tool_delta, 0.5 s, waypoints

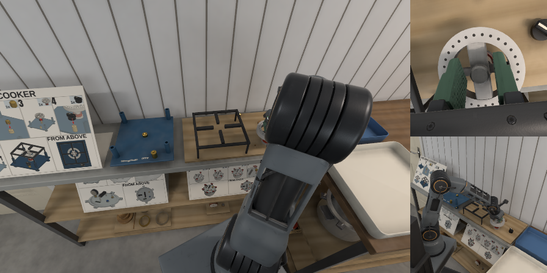R 255 505 530, -6 89 46, 99 0 12, 34. Base. Head -27 47. Camera 1408, 0 73 68, 100 0 0

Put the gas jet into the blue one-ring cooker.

R562487509523506460492
